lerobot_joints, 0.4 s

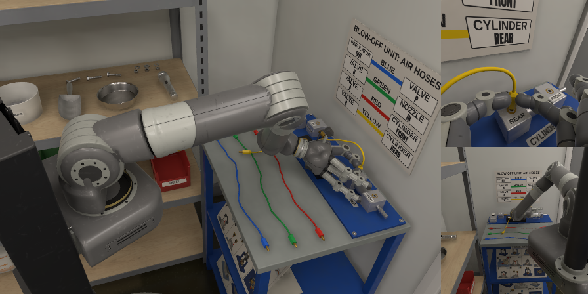R joints 30 76 37 93 70 -106 87, 757 -233 78, 55 -80 -22, -83 -56 0, 5, tips 0 -17 159, 30 96 176, 0 11 161, -30 95 176. Torso joints 855. Base. Camera -124 -590 870, 51 58 -64, 75 -66 1
{"j1.pos": 29.6, "j2.pos": 76.3, "j3.pos": 36.8, "j4.pos": 92.7, "j5.pos": 70.1, "j6.pos": -105.7, "j7.pos": 86.7, "grip.pos": 3, "thumb_x.pos": 0.0, "thumb_y.pos": -17.3, "thumb_z.pos": 159.4, "index_x.pos": 30.3, "index_y.pos": 95.7, "index_z.pos": 176.0, "middle_x.pos": 0.0, "middle_y.pos": 11.1, "middle_z.pos": 161.4, "ring_x.pos": -30.3, "ring_y.pos": 94.9, "ring_z.pos": 176.3, "t1.pos": 855.1, "forward.pos": 0.0, "left.pos": 0.0, "turn_left.pos": 0.0}

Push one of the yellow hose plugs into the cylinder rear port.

{"j1.pos": 31.4, "j2.pos": 74.9, "j3.pos": 39.0, "j4.pos": 94.1, "j5.pos": 71.1, "j6.pos": -99.3, "j7.pos": 81.5, "grip.pos": 0, "thumb_x.pos": 0.0, "thumb_y.pos": 2.3, "thumb_z.pos": 145.8, "index_x.pos": 30.3, "index_y.pos": 95.6, "index_z.pos": 176.1, "middle_x.pos": 0.0, "middle_y.pos": -16.9, "middle_z.pos": 140.4, "ring_x.pos": -30.3, "ring_y.pos": 94.8, "ring_z.pos": 176.4, "t1.pos": 854.8, "forward.pos": -0.1, "left.pos": 0.0, "turn_left.pos": 0.0}
